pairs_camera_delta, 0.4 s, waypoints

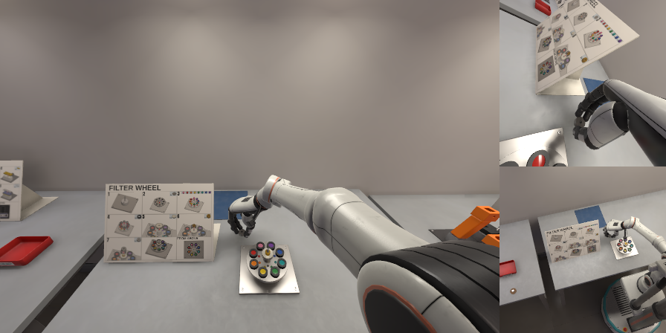R -32 271 703, 0 88 48, -78 -29 55, 20, tips 22 45 176, 34 86 178, 9 87 177, -15 61 79, -31 60 72. Base. Camera 629, 0 -88 -47

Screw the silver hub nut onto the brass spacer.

position x=+43 y=-26 z=-35 rotation rx=-0.5 ry=-24.8 rz=-12.9 grip=-14 thumb thumb_x=+2 thumb_y=+17 thumb_z=-5 index index_x=-2 index_y=-9 index_z=-3 middle middle_x=+0 middle_y=-6 middle_z=-2 ring ring_x=+0 ring_y=+0 ring_z=+0 little little_x=+1 little_y=+0 little_z=+0 | base forward=+0 left=+0 turn_left=+0.0
